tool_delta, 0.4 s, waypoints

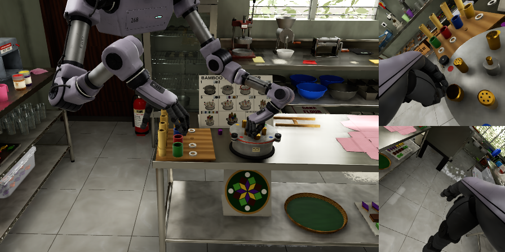R -68 392 829, 0 100 0, 99 0 -12, 96, tips 15 -12 123, 26 105 124, 5 106 125, -16 106 122, -40 102 103. L 303 677 1347, -1 100 -4, 100 1 -4, 0, tips 14 -48 120, 22 -60 125, 5 -60 126, -11 -40 65, -27 -37 59. Base. Camera 806, 0 43 90, 100 0 0

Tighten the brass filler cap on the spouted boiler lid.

R501501500500500500500t500500500i500500500r500500500 L506507495498501493547t500539505i501486500m500486500r500500501l500500501
